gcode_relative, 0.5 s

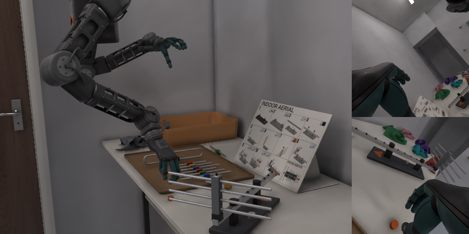R 169 -404 82, 0 1 -100, 30 -95 0, 28, tips 15 25 124, 24 69 125, 7 69 125, -10 40 66. L 359 121 459, 24 -66 -71, -24 67 -70, 96, tips 15 12 123, 21 -106 124, 4 -106 125, -13 -107 122. Base. Camera -186 -1775 579, 27 94 -20, 96 -28 -4

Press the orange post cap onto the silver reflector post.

T1 G91 G1 X-1.1 Y7.7 Z-25.1 A0.1 B0.0 C1.2 S28.3
